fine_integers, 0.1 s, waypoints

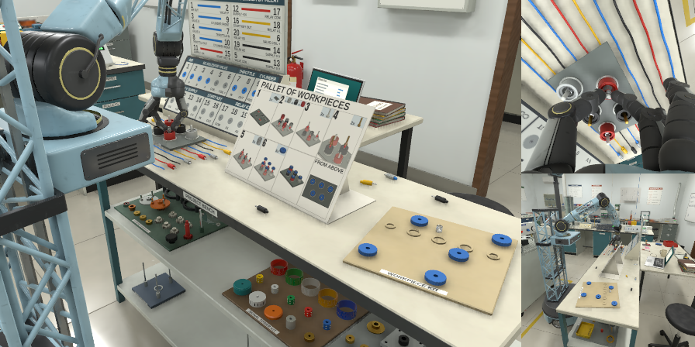R 619 440 69, -5 4 -100, -76 65 6, 8, tips 0 -17 176, 30 100 174, 0 15 178, -30 100 174. Base. Camera -310 -841 566, 68 62 -41, 67 -74 -1
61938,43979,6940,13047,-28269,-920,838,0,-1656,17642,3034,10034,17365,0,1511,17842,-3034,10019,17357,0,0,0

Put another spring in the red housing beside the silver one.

61929,43945,7028,13044,-28273,-926,0,0,-1407,17542,3034,9998,17383,0,1211,17742,-3034,10026,17350,-45,-6,0
